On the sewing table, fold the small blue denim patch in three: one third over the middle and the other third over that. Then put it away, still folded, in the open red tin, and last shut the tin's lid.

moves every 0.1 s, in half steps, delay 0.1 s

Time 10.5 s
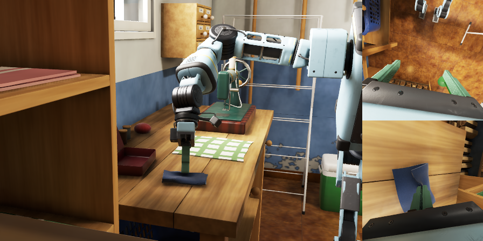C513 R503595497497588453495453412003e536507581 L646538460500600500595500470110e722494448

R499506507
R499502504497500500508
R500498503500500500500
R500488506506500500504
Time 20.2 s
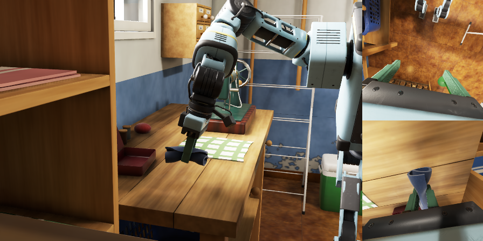C513 R503582493475597507473500404018e541487549 L646538460500600500595500470110e722494448

hold
hold
R487498513499484502500
R474498522499468502500
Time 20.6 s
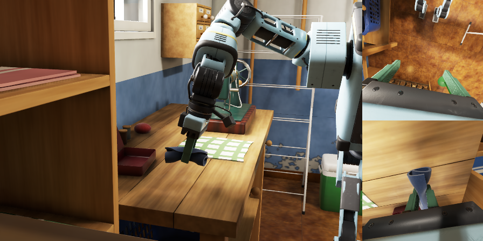C513 R503583493475597507473500404018e541487549 L646538460500600500596500470110e722494448

R467500527500464500500
R465500526502464501500e491514539
R467500524502464501500e493512539
R467498524502464501500
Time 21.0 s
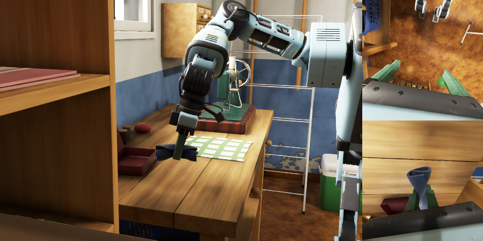C513 R495583499474596500501500400018e538490558 L646538460500600500595500470110e722494448

R467498527502464501500
R467500527499464502500
R468500526499464502500
R468500526502464501500
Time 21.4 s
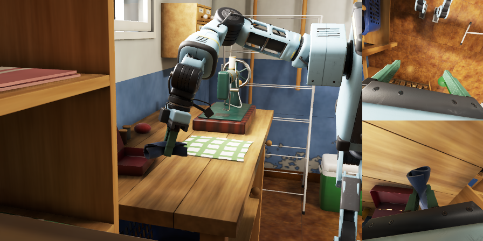C513 R488583505474596493528500404018e537494567 L646538460500600500595500470110e722494448

R468498526502464501500
R465498526502464501500
R465498526500464503500e498520524
R468500526500464503500
